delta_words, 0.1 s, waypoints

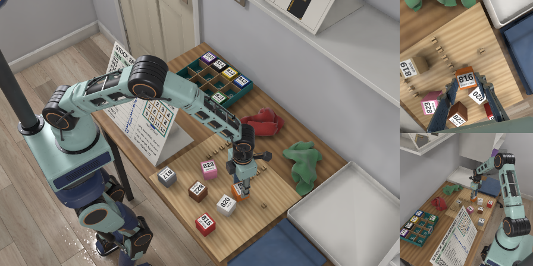R 87 1366 786, 0 100 0, 39 0 -92, 48. Base. Camera 2251, -3 80 60, 100 4 0

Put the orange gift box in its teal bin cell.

R right 1 up 24 away 1 tipaway 0 close 4 B500499500
